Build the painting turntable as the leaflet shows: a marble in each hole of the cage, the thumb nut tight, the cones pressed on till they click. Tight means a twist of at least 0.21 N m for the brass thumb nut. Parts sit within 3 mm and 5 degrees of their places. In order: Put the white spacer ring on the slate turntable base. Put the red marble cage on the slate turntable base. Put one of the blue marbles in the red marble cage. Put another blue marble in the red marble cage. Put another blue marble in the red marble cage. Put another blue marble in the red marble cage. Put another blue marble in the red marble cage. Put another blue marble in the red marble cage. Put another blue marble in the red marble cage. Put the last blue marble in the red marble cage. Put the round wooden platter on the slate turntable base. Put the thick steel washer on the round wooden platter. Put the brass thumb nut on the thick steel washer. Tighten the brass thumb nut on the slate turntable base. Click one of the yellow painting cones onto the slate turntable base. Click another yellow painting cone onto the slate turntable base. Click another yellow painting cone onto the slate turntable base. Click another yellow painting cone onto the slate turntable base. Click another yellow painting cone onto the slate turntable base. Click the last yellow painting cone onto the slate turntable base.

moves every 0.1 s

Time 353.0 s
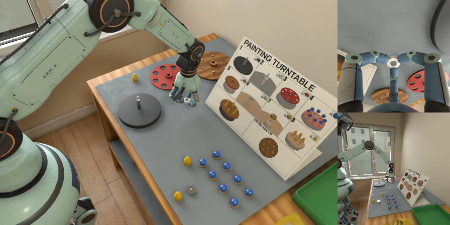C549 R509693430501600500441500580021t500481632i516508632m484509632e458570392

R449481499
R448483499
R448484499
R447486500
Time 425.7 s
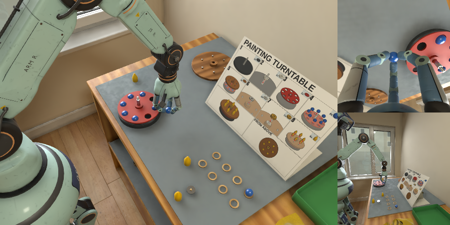C549 R492686418500600499427501568018t500482647i514509647m486508646e450555384

R472501545500504501500i489492494m510494495
R472502545501503500500i490492494m509495495
R473508543501503500500i489492493m510494494
R477514537i490492494m508495495
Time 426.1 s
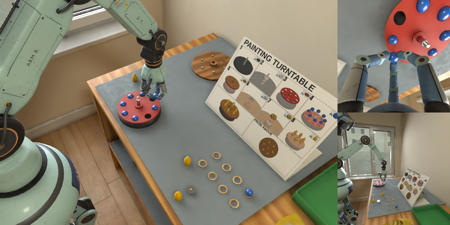C549 R480689437500600499430501571018t500482647i514509647m486508646e444558395

R485517522i489492494m510494495
R495515508501501500500t500511495i487491493m511493494
R500512500t500510496i489492494m510494495
R500510498t500508497i490493495m508495496
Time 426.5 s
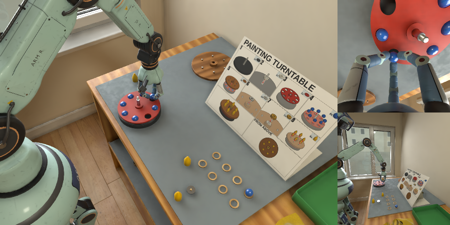C549 R478695441500600500431500572018t500482647i514509647m486508646e444563400

R500506499
hold
Rt500509496
hold
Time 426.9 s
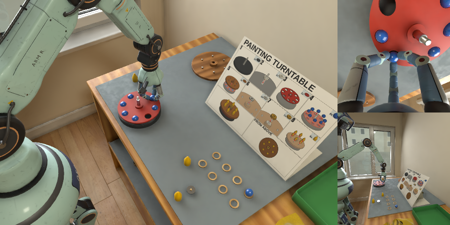C549 R478696441500600500431500572018t500482647i514509647m486508646e445564401

Rt500511495i488491493m511494494
R499500499t500516492i481487488m517490489
Rt500514493i483489490m516491491
R499500499500499500500t500505498i494496497m505497497
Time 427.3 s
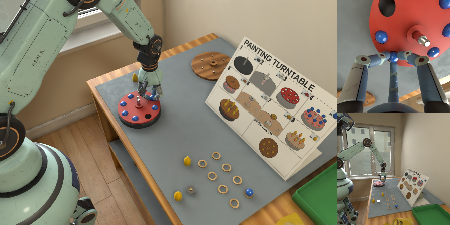C549 R478696441500600500431500572017t500482646i514509647m486508645e444563400

R500499499500498500500t500498500i501501500m498501500
R500499500t500496500i503502500m497502500
R500498499t500495500i505502500m495502500
R504489495t500494500i507503500m494503501
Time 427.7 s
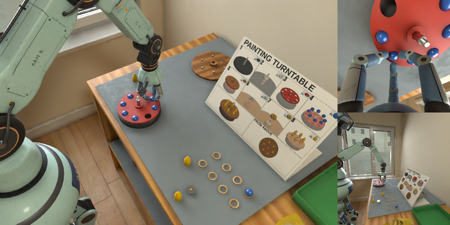C549 R478695440500600500429500571027t500477647i518511647m482510646e444563400

R509479489500502500500t500497500i505502500m496503501
R519482477500505500500
R529490466500507500500
R535495459500509501500
